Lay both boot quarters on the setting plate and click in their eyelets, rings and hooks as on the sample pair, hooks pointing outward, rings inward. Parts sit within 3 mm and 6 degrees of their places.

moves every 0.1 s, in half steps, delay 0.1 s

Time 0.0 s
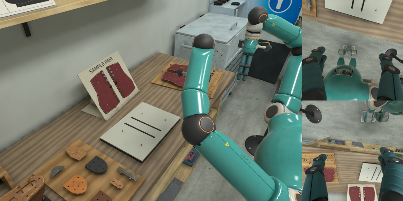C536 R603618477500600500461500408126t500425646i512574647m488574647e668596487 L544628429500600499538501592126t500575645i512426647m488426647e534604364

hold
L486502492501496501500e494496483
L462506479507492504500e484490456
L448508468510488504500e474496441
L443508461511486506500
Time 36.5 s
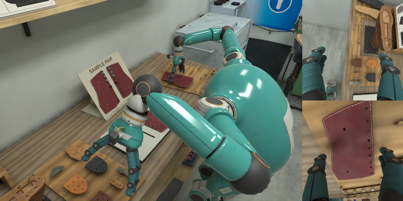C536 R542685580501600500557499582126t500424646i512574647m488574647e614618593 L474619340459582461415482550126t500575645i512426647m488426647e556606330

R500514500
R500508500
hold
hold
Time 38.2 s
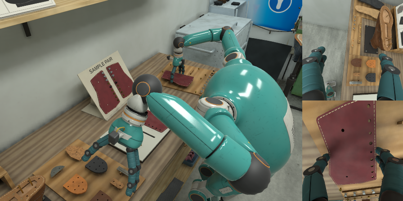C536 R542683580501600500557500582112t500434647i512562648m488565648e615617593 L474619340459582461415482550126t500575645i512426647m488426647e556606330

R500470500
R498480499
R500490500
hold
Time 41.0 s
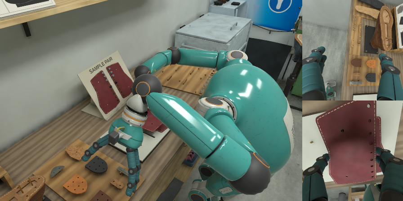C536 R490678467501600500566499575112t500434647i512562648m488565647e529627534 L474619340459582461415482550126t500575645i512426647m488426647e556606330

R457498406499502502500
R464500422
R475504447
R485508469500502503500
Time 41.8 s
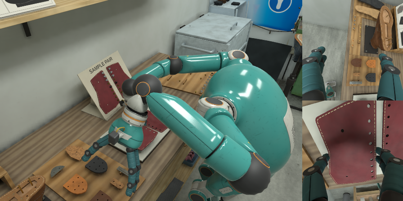C536 R480681445500600500567500574112t500434647i512562648m488565647e527626503 L474619340459582461415482550126t500575645i512426647m488426647e556606330

R500504500
hold
hold
hold
R499504502498500496500
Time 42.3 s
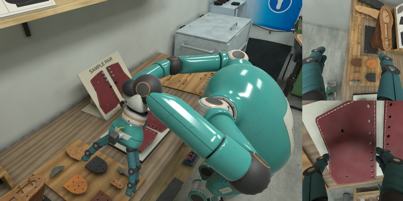C536 R480682445500600500567500574112t500434647i512562648m488565647e527626503 L474619340459582461415481550126t500575645i512426647m488426647e556606330

R499510502497502495500
R500514500497502495500
R500514500498500496500
R500514500
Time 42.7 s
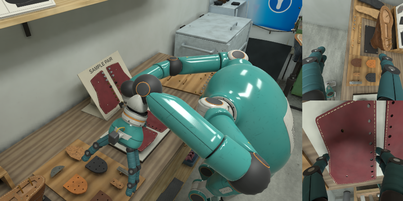C536 R480683445503600498567499574112t500434647i512562648m488565647e527628503 L474619340459582461415482550126t500575645i512426647m488426647e556606330

R500514500
R500510500
R500506500
hold
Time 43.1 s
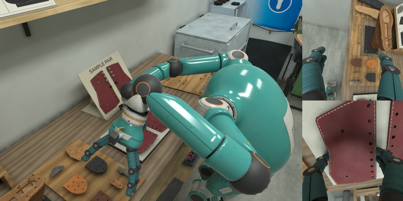C536 R480686445504600498567499574112t500434647i512562648m488565647e527630502 L474619340459582461415482550126t500575645i512426647m488426647e556606330

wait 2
Rt500517503i500490502m500487503
Rt500499500i500500501m500500501
Rt500499500i500501500m500501500
Rt500498500i500501500m500502500
Rt500499500i500501500m500501500
hold
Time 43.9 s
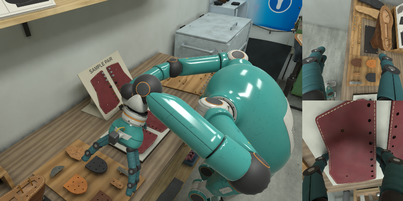C536 R480687445504600498567499574117t500431646i512564648m488567647e527630502 L474619340459582461415482550126t500575645i512426647m488426647e556606330

Rt500494500i500507500m500505500
Rt500494499i500508499
Ri500507499
Rm500501500
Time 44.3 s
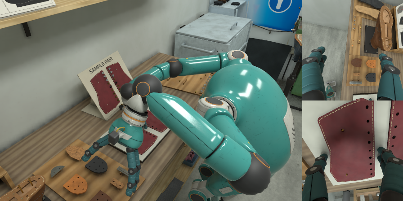C536 R480687445504600498567499574126t500426646i512570648m488572647e527630502 L474619340459582461415482550126t500575645i512426647m488426647e556606330

R500498500m500501500
R500492500i500501500
R500484500
R500474500
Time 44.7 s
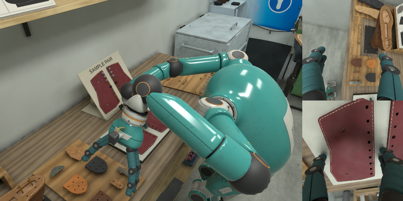C536 R480686445504600498567499574126t500425646i512573647m488574647e527629502 L474619340459582461415482550126t500575645i512426647m488426647e556606330

R500468500
R500470500
R501476498
R500486500
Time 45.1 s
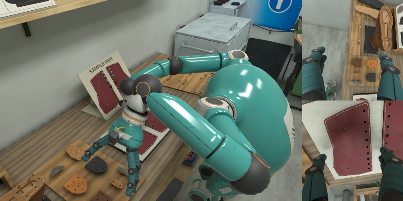C536 R480680445504600498567499574126t500425645i512574647m488574647e527626502 L474619340459582461415482550126t500575645i512426647m488426647e556606330

R500494500
hold
hold
hold
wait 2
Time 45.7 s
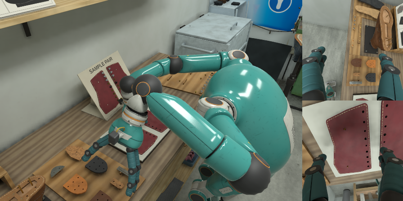C536 R480678445504600498567499574126t500425645i512574647m488574647e527625502 L474619340459582461415482550126t500575645i512426647m488426647e556606330

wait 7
R503502515
R507506535t500504500i500496500m500496500
R512508563500498500500t500512500i500488500m500488500
R519508585t500512500
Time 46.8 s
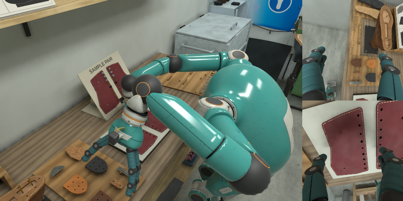C536 R481679450504600498567499574126t500427646i512571647m488571647e526625507 L474619340459582461415481550126t500575645i512426647m488426647e556606330

R527508604500498500500t500510499i500490499m500490499
R529506614500496500500t500507499i500490499m500490499
R528502616t500506500i500489500m500490500
R528498618501498498500t500505500i500488500m500489500
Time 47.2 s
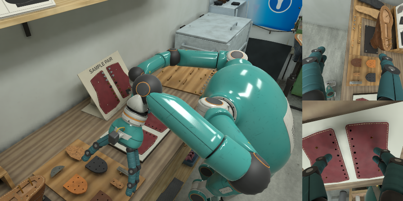C536 R486680473503600498565500576099t500441645i512556647m488557647e528628531 L474619340459582461415481550126t500575645i512426647m488426647e556606330

R528498618501496498500t500506500i500488498m500488499
R528498618t500507500i500488494m500489496
R528498618500496500500t500508500i500487488m500488490
R529500617502496501500t500509499i500487486m500487485
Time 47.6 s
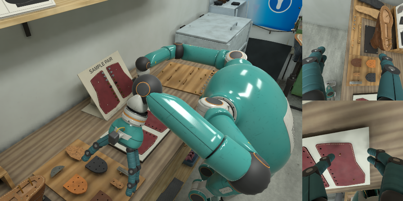C536 R493680499503600498564500577077t500448645i512541643m488543644e537629554 L474619340459582461415481550126t500575645i512426647m488426647e556606330

R528500616t500509496i500489490m500488488
R526500617501498498500t500509492i500490495m500489493
R528500621501496498500t500510489i500491498m500490498
R531500618500496500500t500512487i500494499m500494499
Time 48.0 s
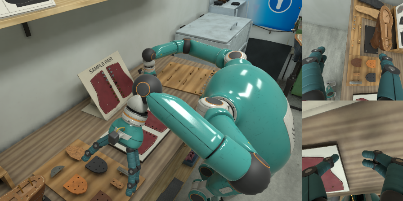C536 R499680524503600499562500579050t500460640i512527631m488528631e552628572 L474619340459582461415481550126t500575645i512426647m488426647e556606330

R529500620500496500500t500510492i500495500m500495500
R529498620t500508496m500496500
R528498618502498501500t500506499
R528500616502496501500t500505500
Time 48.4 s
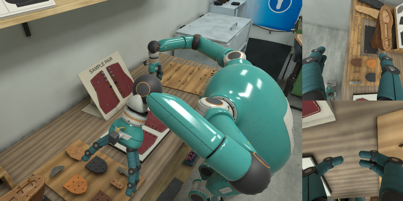C536 R506679551502600498560500580032t500472630i512521631m488521631e569627584 L474619340459582461415481550126t500575645i512426647m488426647e556606330

R528502616
R528502616502498501500t500505499i500497499m500498499
R528502616502496501500t500503500i500499500m500500499
R528500616t500502499i500497499m500498499
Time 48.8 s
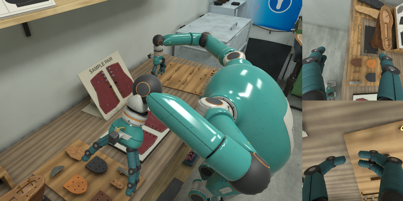C536 R512680576501600499558500582025t500477629i512520631m488519630e583626590 L474619340459582461415481550126t500575645i512426647m488426647e556606330

R529500617t500505497i500496498m500496498
R529500614502496501500t500501500i500501500m500501501
R526508601
R521516581
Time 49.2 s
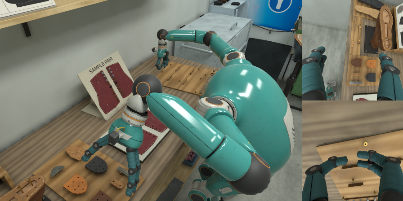C536 R519680603500600499556501583022t500480629i512519630m488519630e592625593 L474619340459582461415481550126t500575645i512426647m488426647e556606330

R514526554503498500500
R507530532
R502528513
R500522503500500500500
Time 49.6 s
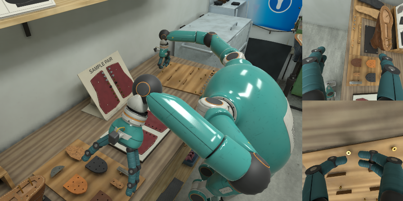C536 R521686612501600500555500584023t500479629i512520630m488520631e593627593 L474619340459582461415481550126t500575645i512426647m488426647e556606330

R498514499
R498508499
R501504498
hold
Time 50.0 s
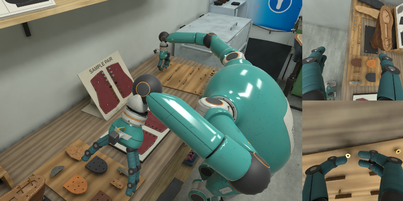C536 R521688611501600500555500584023t500479629i512520630m488520631e593628593 L474619340459582461415482550126t500575645i512426647m488426647e556606330

hold
hold
R500482500
R502464504
R508460515
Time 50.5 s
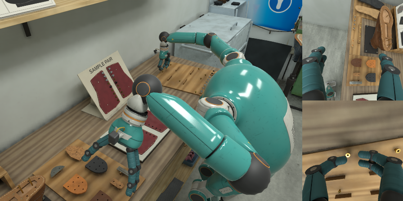C536 R521687611501600500555500584023t500479629i512520630m488520631e593627593 L474619340459582461415482550126t500575645i512426647m488426647e556606330

R517468533
R533480563
R545492586
R550506590
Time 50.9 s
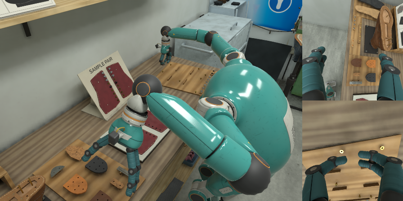C536 R527680621501600500555500584023t500479629i512520630m488520631e595625593 L474619340459582461415482550126t500575645i512426647m488426647e556606330

R543520579
R529528556
R517530533
R510526516
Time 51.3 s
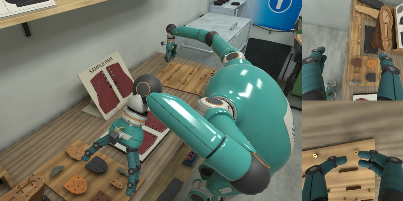C536 R535684636501600499555500584023t500479629i512520630m488520631e594627593 L474619340459582461415481550126t500575645i512426647m488426647e556606330

R503520505
R500514500
R498508499
hold
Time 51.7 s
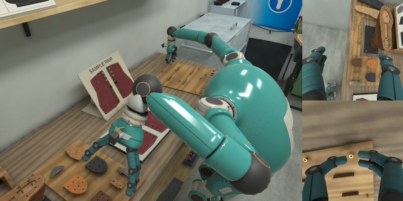C536 R535688637501600500555500584023t500479629i512520630m488520631e595628593 L474619340459582461415481550126t500575645i512426647m488426647e556606330

R500502500
hold
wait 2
R498506499m500499500
R497514497t500505498i500496499m500496498
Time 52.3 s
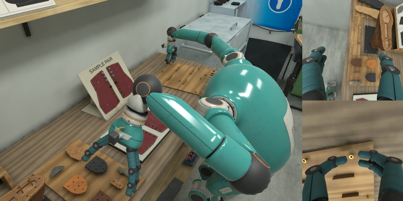C536 R535689637501600500555500584023t500479629i512520630m488520631e594628593 L474619340459582461415482550126t500575645i512426647m488426647e556606330

R495516496t500503500i500497500m500497500
R497512497t500504499i500497499m500497499
R498508499t500509496i500493497m500492497
R500504500t500501500i500499500m500499500
